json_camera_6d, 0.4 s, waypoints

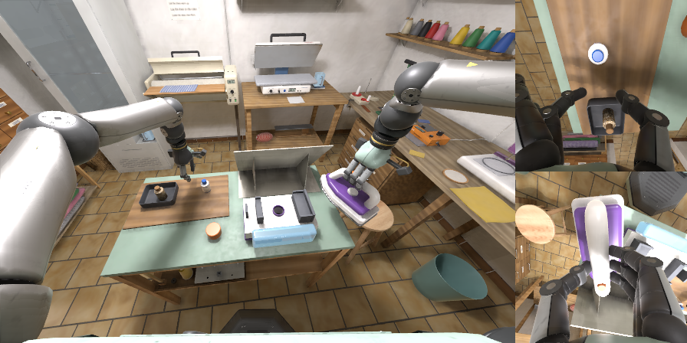R 335 26 570, 0 70 71, -86 37 -36, 22, tips 0 -21 145, 23 18 146, 0 18 146, -23 18 146. L -304 9 775, -1 70 71, -1 71 -70, 43, tips 0 31 145, 23 -103 129, 0 -29 146, -23 -99 133. Base. Camera 704, 0 -70 -71
{"right": {"position": [0.335, 0.026, 0.570], "rotation": [0.518, 0.610, -0.600, -0.856, 0.368, -0.364], "gripper": 0.022, "thumb": [0.000, -0.021, 0.145], "index": [0.023, 0.018, 0.146], "middle": [0.000, 0.018, 0.146], "ring": [-0.023, 0.018, 0.146]}, "left": {"position": [-0.304, 0.009, 0.775], "rotation": [1.000, 0.008, 0.000, -0.006, 0.711, -0.703], "gripper": 0.043, "thumb": [0.000, 0.031, 0.145], "index": [0.023, -0.103, 0.129], "middle": [0.000, -0.029, 0.146], "ring": [-0.023, -0.099, 0.133]}, "base": [0.000, 0.000, 0.000]}

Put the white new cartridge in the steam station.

{"right": {"position": [0.335, 0.024, 0.568], "rotation": [0.518, 0.610, -0.600, -0.856, 0.369, -0.363], "gripper": 0.007, "thumb": [0.000, 0.009, 0.130], "index": [0.023, 0.000, 0.139], "middle": [0.000, 0.002, 0.140], "ring": [-0.023, 0.002, 0.140]}, "left": {"position": [-0.262, 0.020, 0.797], "rotation": [1.000, 0.024, -0.019, -0.031, 0.714, -0.700], "gripper": 0.043, "thumb": [0.000, 0.031, 0.145], "index": [0.023, -0.103, 0.129], "middle": [0.000, -0.029, 0.146], "ring": [-0.023, -0.102, 0.129]}, "base": [0.000, 0.000, 0.000]}
